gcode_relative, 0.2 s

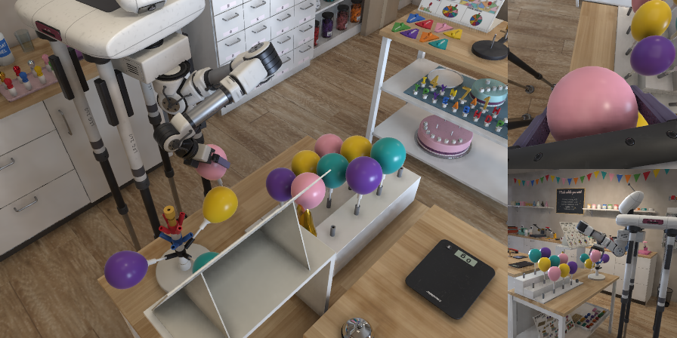R 479 -96 1061, 8 58 -81, 97 15 20, 106. Base. Camera 1250 -767 2004, -47 54 -70, 78 63 -5

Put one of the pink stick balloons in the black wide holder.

G91 G1 X-24.7 Y-27.3 Z-10.5 A-4.1 B-6.4 C2.7 S100.6
